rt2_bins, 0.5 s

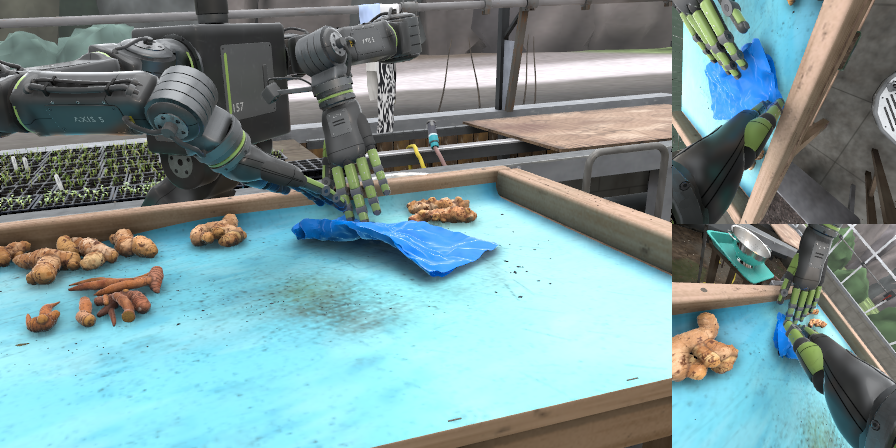R 399 -369 928, 4 5 -100, 31 95 6, 29, tips 56 104 74, 27 141 99, 5 154 102, -17 143 100, -40 123 85. L 399 -119 940, 9 55 -83, -42 78 47, 30, tips 53 -103 77, 26 -142 99, 4 -154 101, -17 -143 100, -39 -123 85. Camera 843 -971 1181, -48 82 -31, 87 49 -5

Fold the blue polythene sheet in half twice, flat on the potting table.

0 132 103 131 145 135 137 179 128 128 128 128 128 128 128 128 128 128 129 127 128 128 128 128 128 128 128 128 128 173 128 128 128 128 128 128 128 128 128 128 128 128 128 128 128
